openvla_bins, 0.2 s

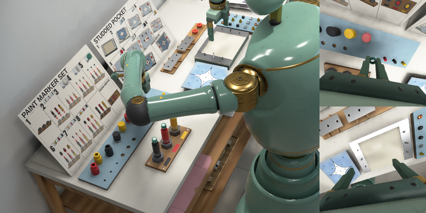R 251 -323 2073, 11 71 69, 58 -62 53, 110. L -71 -11 1874, 11 71 69, 43 -66 61, 17. Base. Camera 1379, -11 -71 -69

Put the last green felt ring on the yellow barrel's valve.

128 128 128 128 128 128 255 129 109 106 128 128 128 0 128 128 128
